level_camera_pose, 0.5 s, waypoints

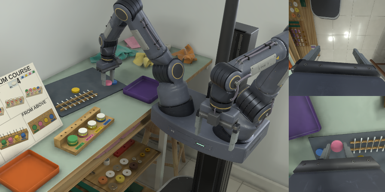R -135 905 1614, 0 100 0, -69 0 -72, 41. L 259 713 932, 0 100 0, 79 0 -61, 110. Base. Camera 977, 3 52 85, 100 -5 0
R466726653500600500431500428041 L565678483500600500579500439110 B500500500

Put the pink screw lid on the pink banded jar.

R457721606500600500470500405031
